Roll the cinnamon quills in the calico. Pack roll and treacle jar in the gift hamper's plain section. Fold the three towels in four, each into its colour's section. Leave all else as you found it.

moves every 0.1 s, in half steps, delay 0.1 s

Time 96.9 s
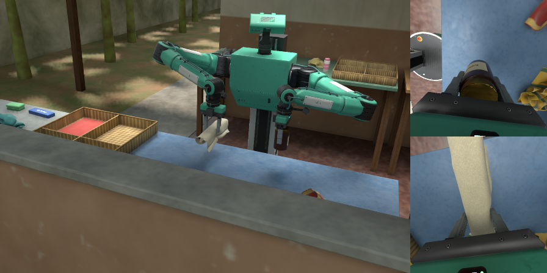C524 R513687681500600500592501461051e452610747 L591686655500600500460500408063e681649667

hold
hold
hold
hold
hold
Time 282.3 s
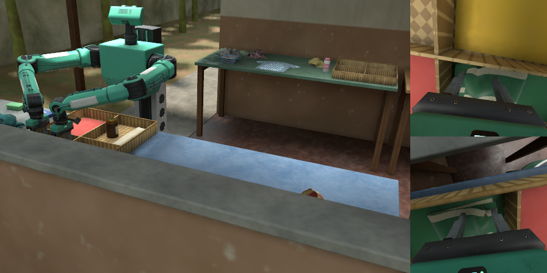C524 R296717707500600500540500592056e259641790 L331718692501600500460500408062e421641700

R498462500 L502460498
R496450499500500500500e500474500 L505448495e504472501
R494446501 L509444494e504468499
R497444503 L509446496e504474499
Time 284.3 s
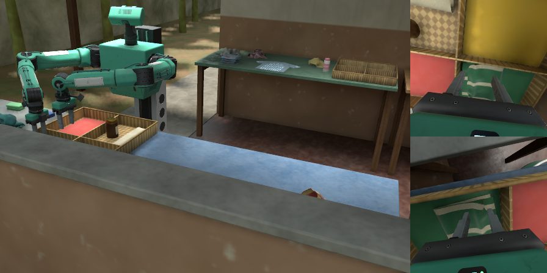C524 R297713707500600500540500592040e259638790 L340687687500600500460500408060e432626698

R502520502
R502520502
R500520502
R500520502
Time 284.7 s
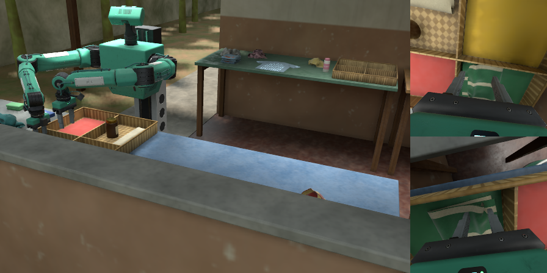C524 R297718707500600500540500592040e259641790 L340687687500600500460500408060e432626698

R500520502
R502518502
R502510502
hold
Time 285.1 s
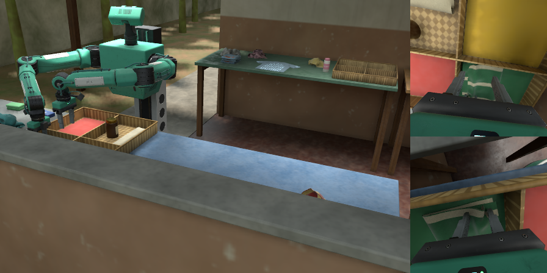C524 R297722707500600500540500592040e259643790 L340687687500600500460501408060e432626698

hold
R500500502
R500500502500500500495
R500498500
hold
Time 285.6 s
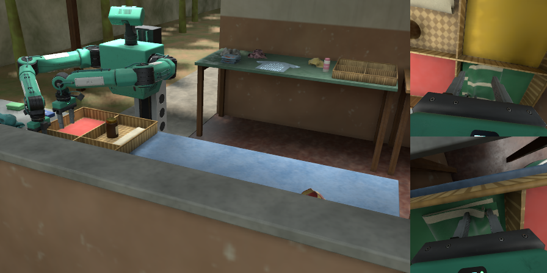C524 R297722707500600500540500592035e259643790 L340687687500600500460500408060e432626698

R500498500500500500494
R500500498
R500500498500500500495
hold
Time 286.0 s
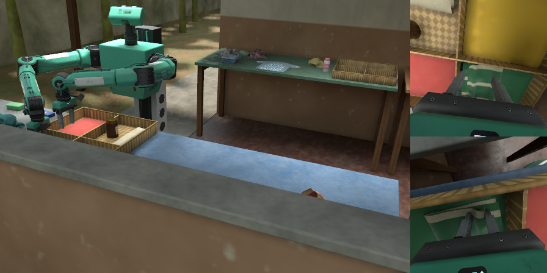C524 R296722707500600500540500592024e259643789 L340687687500600500460500408060e432626698

R500498500500500500495
hold
R502498498500500500495
hold
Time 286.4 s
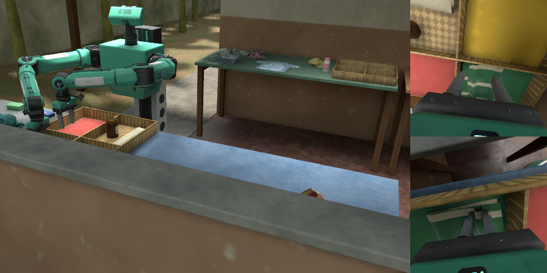C524 R296722706500600500540500592015e260643789 L340687687500600500460500408060e432626698

R502500500500500500495
R500498500
R500498500
R500498498
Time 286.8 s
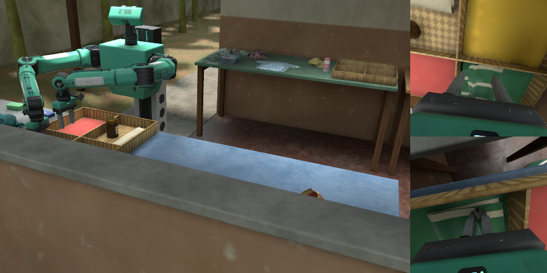C524 R296722706500600500540500592013e260643789 L340687687500600500460500408060e432626698

R500498498500500500496
hold
R502498500500500500504
hold
hold
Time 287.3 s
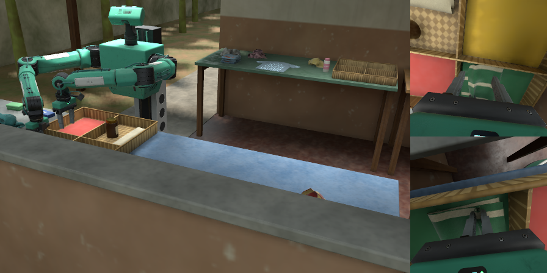C524 R296722705500600500540500592012e260643788 L340687687500600500460500408060e432626698

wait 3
R500500502
hold
hold
R500498500
hold
hold
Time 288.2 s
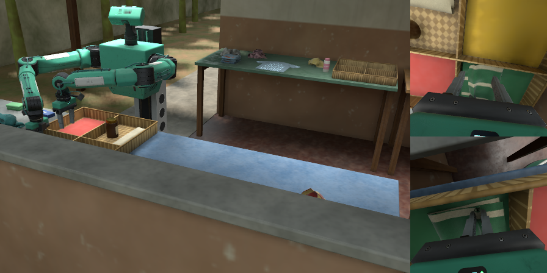C524 R296722705500600500540500592012e260644789 L340687687500600500460500408060e432626698

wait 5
R500494500
R498488498
R498486498
R498486498500500502500e505488495
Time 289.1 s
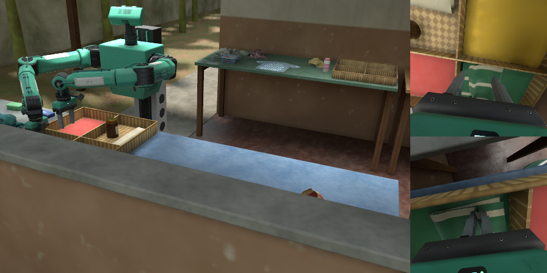C524 R295720705500600500540500592012e260643789 L340687687500600501460501408060e432626698

R497486497
R499486494
R497488497
R495486497
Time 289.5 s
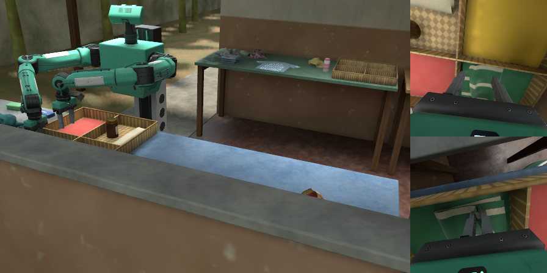C524 R294718703499600500540500592012e261641788 L340687687500600501460501408060e432625698

R495486497
R497486497
R499486494
R499486494
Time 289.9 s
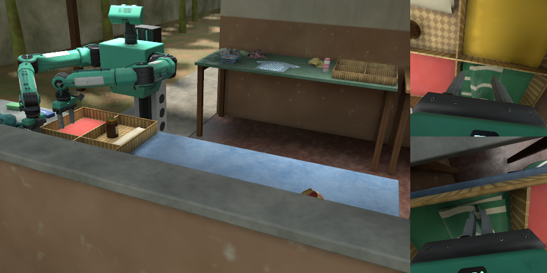C524 R293715702499600500540500592012e261640787 L340687687500600500460500408060e432625698

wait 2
R500498502
hold
R501498504
R504502507505500497500
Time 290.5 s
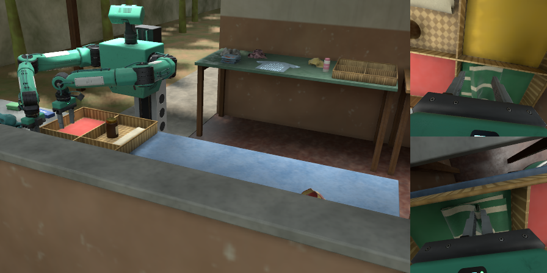C524 R293714702499600500540500592012e261639787 L340687687500600500460500408060e432625698

R504504511513500493500
R507506513517500492500
R509506512515500493500
R509506514515500495500
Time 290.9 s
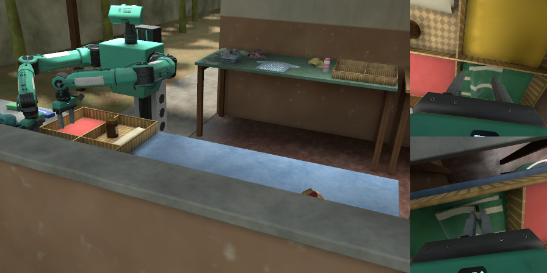C524 R294716704505599511539488591012e263642785 L340687687500600501460501408060e432625698

R507504515517500494500
R507504515517500492500
R507504513515500493500
R504506507
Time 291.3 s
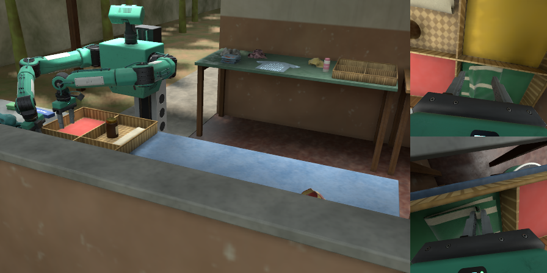C524 R295717707510597523539475589012e265644783 L340687687500600500460500408060e432625698

R502506502
R502506500
R500506500
R499504496494500501500
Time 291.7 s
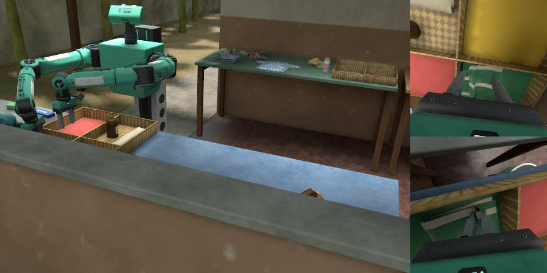C524 R295719707510597524539474589012e266645782 L340687687500600500460500408060e432625698

R498504490487500505500e498494500
R496504489485500507500
R494502489485500507500
R494504491485500505500
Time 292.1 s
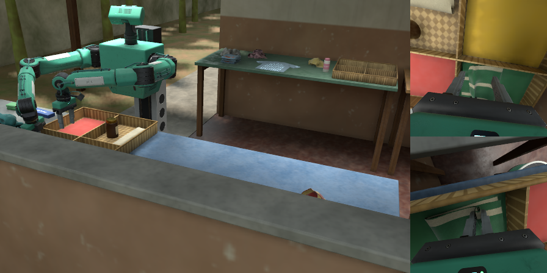C524 R294720704506599514539485591012e264644784 L340687687500600501460500408060e432625698

R496504493483500506500
R499502494481500508500
R499502494483500508500
R499502496491500504500
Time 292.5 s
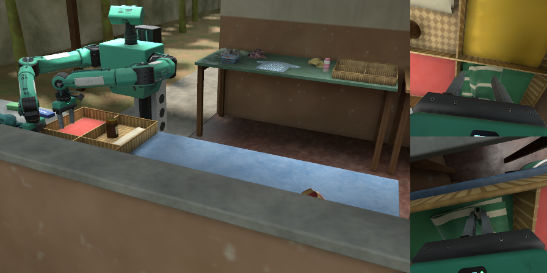C524 R293721702501600501540499592012e261643787 L340687687500600500460500408060e432625698

R500500500
hold
hold
hold
R503494503507500496500
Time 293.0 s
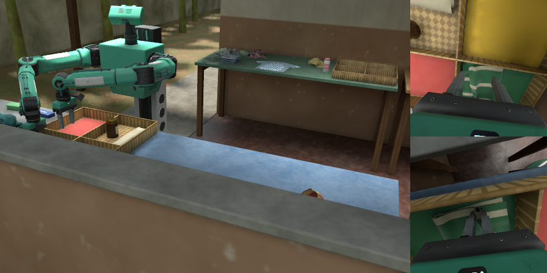C524 R293721702500600500540500592012e261643787 L340687687500600501460500408060e432625698

R503490505517500494500
R503488505523500493500
R503486505523500491500
R504490509521500491500
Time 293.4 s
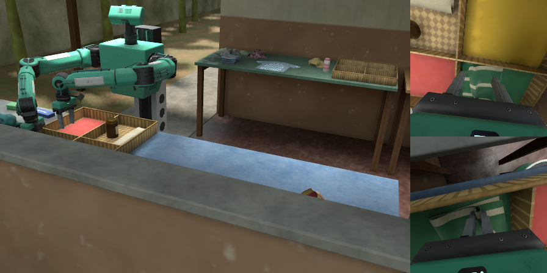C524 R294719703506599515539484591012e265644783 L340687687500600501460501408060e432625698

R504496511521500491500
R507498513521498491500e527508474
R504498511521498491500
R504496511521500491500
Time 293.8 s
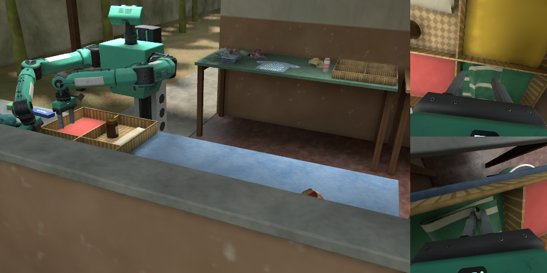C524 R295719705513595530537468587012e269645778 L340687687500600500460500408060e432625698

R505498513523500491500
R504496511521500491500
R504498511521500491500
R506498511521500491500
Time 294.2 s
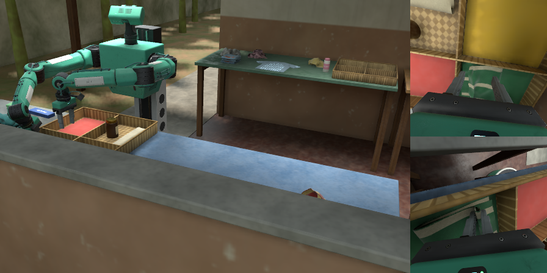C524 R295719707519587545534451580012e275649774 L340687687500600500460500408060e432625698

R506498511521500491500
R504500509519500494500
R504502507515500495500
R502502508515500495500
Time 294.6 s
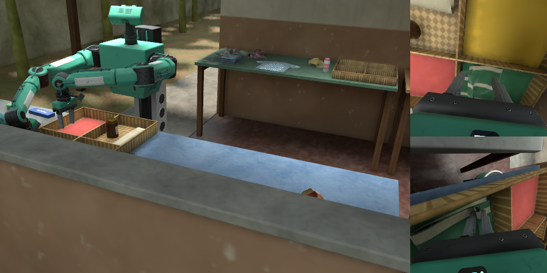C524 R296719709524579556531439572012e282653769 L340687687500600500460500408060e432625698

R502502510513500495500
R504502507507500496500
hold
hold
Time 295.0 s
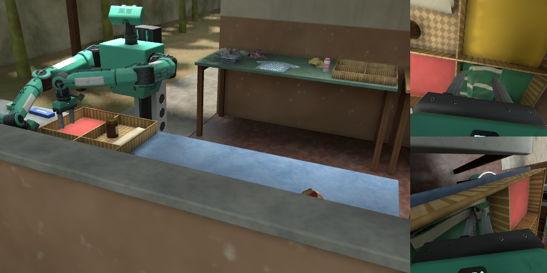C524 R296719709527575561530433568012e286655767 L340687687500600500460500408060e432625698

R503496505502500500514
R505490505500498500500
R502488502494498501500
R500488498489500504500
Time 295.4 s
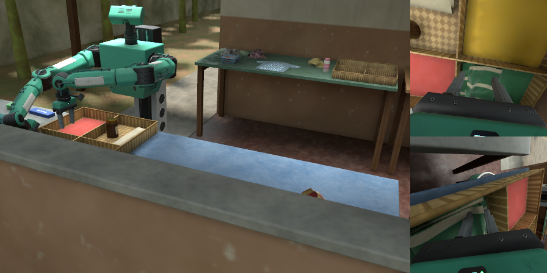C524 R297718709526575561529434569026e285654767 L340687687500600501460501408060e432625698

R498486498485502507500e477476509
R500484498485500507505
R499484496485500505500
R499486496485500505500
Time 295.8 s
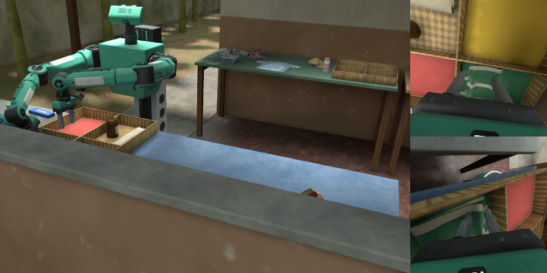C524 R296715708522582552532443576031e278649771 L340687687500600500460500408060e432625698

R497484497485500505500
R500484498485500505504
R500486498487500507500
R501486496485500507500
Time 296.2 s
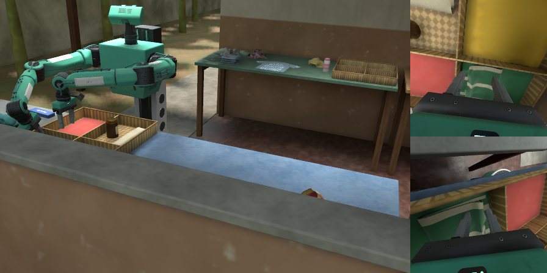C524 R296712707518589543535453581035e273645775 L340687687500600501460501408060e432625698

R502488498483500508500
R503490503481500506500
R501492506479500509500
R501492504477500509503e474480524
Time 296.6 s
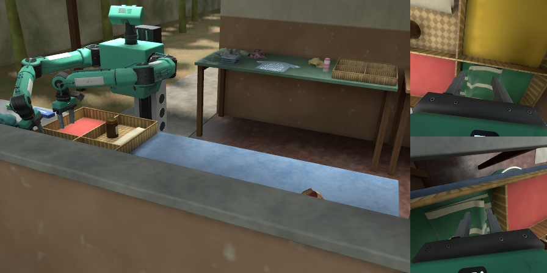C524 R296711707512595530537468587035e267641780 L340687687500600501460501408060e432625698

R501492504479500509500
R501490504479500509500
R503490503479500509500
R503490503479500509500
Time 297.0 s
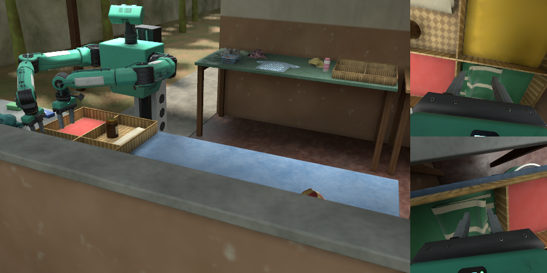C524 R296709707506599514539485591038e262637786 L340687687500600501460501408060e432625698

R503490505479500509500
R503490505479500509505
hold
R500496502496500501497
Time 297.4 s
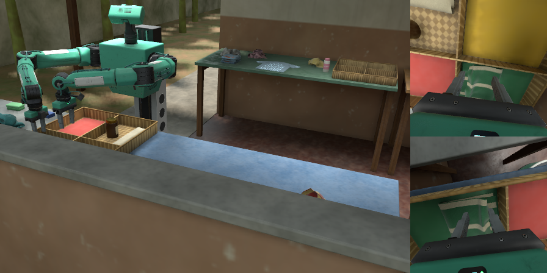C524 R296707708500600501539499592043e258635791 L340687687500600500460500408060e432625698

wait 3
R502498502
hold
hold
R504470501500510500510 L513484493498498500506
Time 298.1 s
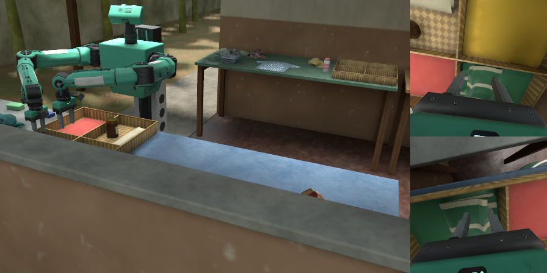C524 R296707708500600500539499592040e258635791 L340687687500600500460500408060e432625698

R508440500500520502520e507470494 L523470485498494500513
R512426499500524502500e509460494 L529464482500492500500
R514430499500524500510e509466494 L528466480500492500507
R510430498500524500500e509470494 L526466480500492500500
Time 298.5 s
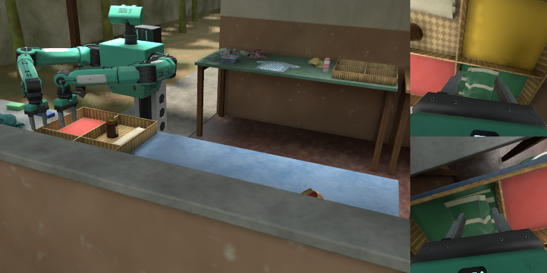C524 R298695707500600501552500585069e259628791 L344681683500600500464500407080e437622698

R506438499500520500500e509472496 L525472484500494500500
R504462501500512500500e507484496 L517482492500496500500
R502484502 L506492499
hold
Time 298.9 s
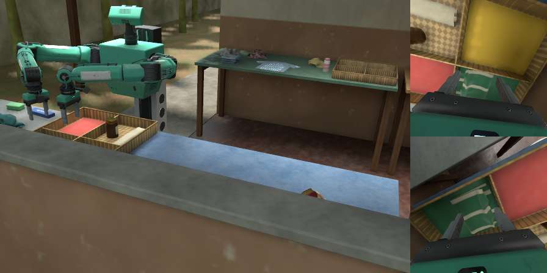C524 R299685707500600500562500578070e260624791 L348677681500600500468500405080e440621698

hold
hold
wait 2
L501500504
hold
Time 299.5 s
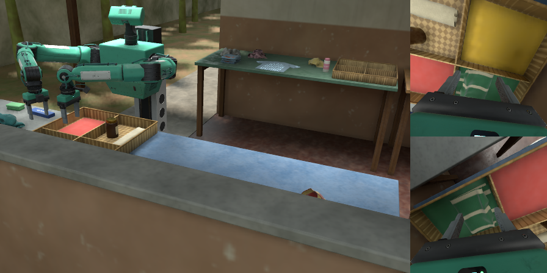C524 R299685707500600501562500579070e260624791 L348677680500600500468500405080e440621698

hold
L502498502
hold
R508494500498508500504 L509496494500498502503e504496499
R522486495496522499500 L523492483499492504500
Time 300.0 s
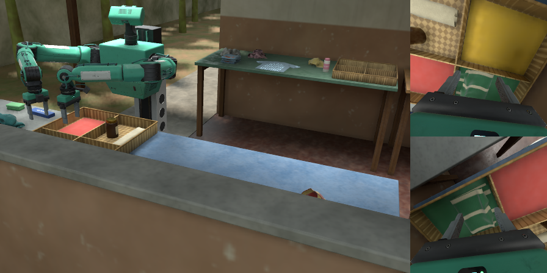C524 R299685707500600500564500577074e260623791 L349677680500600500468500405080e441620698

R531482493494532499505 L535490474499488504506
R535482492494534499500 L539492471501488506500
R535482492493534497504 L536492470501488506510
R531482493493534497500 L535492472501490504500
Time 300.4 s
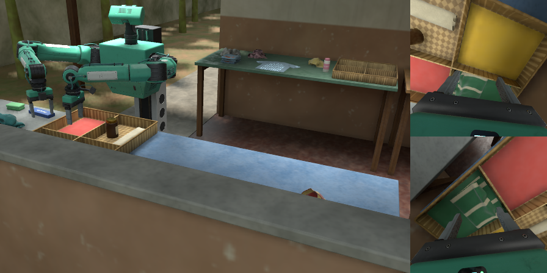C524 R306681705500600495581502559083e262621790 L356675674496600500477499403090e449621697

R529482494493534497505 L533490472501490504503
R529482494493534497500 L533490472499488506500e529500500
R531482493493534497504 L535492472499488506503e529498502
R531482491493534497500 L538490469501488504500
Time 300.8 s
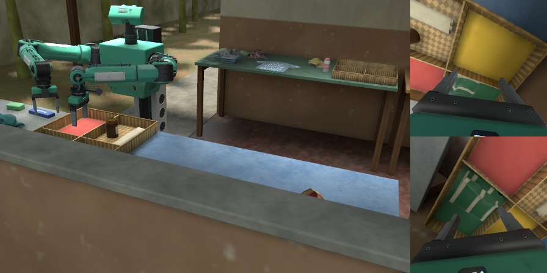C524 R313678703500600490593503535092e264619788 L363674667492600500485499401096e456621697

R531484491493534497504e517486484 L536490470501488504504
R531484491495534497500e519482484 L532488470501488506500
R531484493493534497505 L533490472501488506503
R529482494494532499500 L533490472499490504500
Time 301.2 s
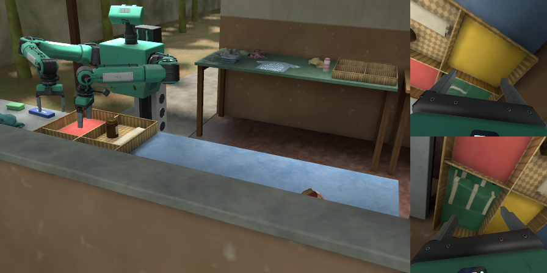C524 R319675701499599486600503509101e267615785 L371672660488599500494500400103e463621698

R529482492494532499504 L533490472499490504503
R529484492493534497500 L533490474501488504500
R529484492493534497505 L535492472501488506504
R529482494493534497500 L532490470501488506500
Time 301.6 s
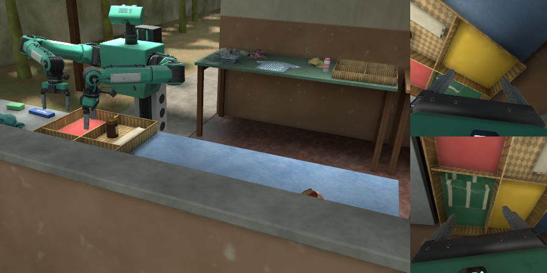C524 R326671698496598482599501484110e271612782 L378670653484599499503500400110e469622698

R522484497496526499500e520484489 L526492478501492504500
R510492500498512498500
L500498502498498500500
R497498503
